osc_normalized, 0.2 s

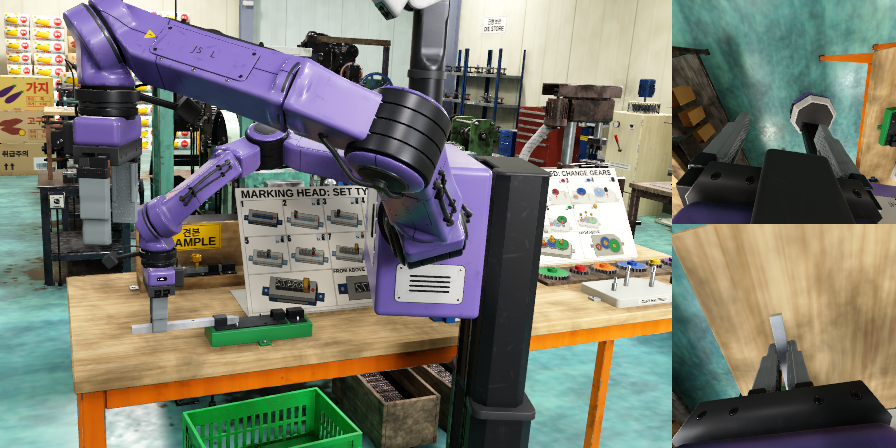R 527 -71 46, 1 0 -100, 36 -93 1, 14. L 461 418 367, 0 0 -100, 0 -100 0, 94. Base. Camera 220 1192 559, -2 -97 -23, -100 1 5

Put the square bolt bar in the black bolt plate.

[-0.172, -0.064, -0.002, 0.004, -0.014, 0.001, 1.00, 0.000, 0.000, 0.000, 0.000, 0.000, 0.000, -1.00, 0.000, 0.000, 0.000]
